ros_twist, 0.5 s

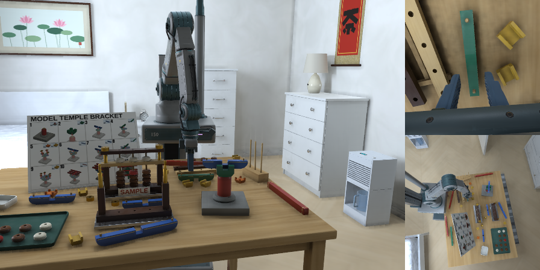R 413 97 821, 0 0 -100, 100 6 0, 36. Base. Camera 1716 80 1217, -98 5 -20, 5 100 1

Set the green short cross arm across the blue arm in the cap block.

twist: {linear: {x: 0.000, y: -0.001, z: -0.018}, angular: {x: 0.00, y: 0.00, z: 0.02}}
gripper: {position: 0.032}
cmd_vel: {linear: {x: 0.000, y: 0.000}, angular: {z: 0.000}}
